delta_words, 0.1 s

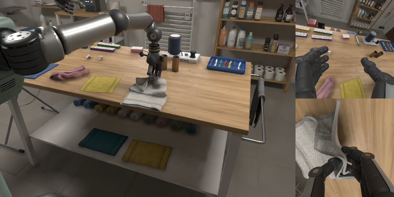R 29 548 1147, -1 100 -3, 52 3 85, 3, tips 0 -14 145, 23 2 146, 0 7 148, -23 2 146. L -406 220 1388, 49 55 68, 87 -20 -46, 76, tips 0 48 145, 23 -46 147, 0 -46 147, -23 -46 147. Camera 1466, 0 51 86, 100 1 0

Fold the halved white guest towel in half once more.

R right 3 up 4 away 8 cw 9 close 3t500510496i500497499m500493497r500498499 L right 0 close 1t500500500i500501500m500500500r500500500
